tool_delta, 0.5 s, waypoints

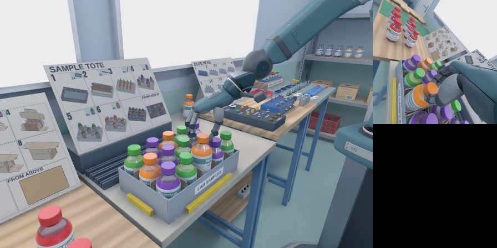R 53 268 580, -10 99 0, -99 -10 -7, 28, tips 15 24 125, 21 68 126, 4 66 125. Base. Camera 412, 1 37 93, 100 -3 0

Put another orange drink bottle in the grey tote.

R500499511500500500486t502522494i499486496m500494498 B500500500
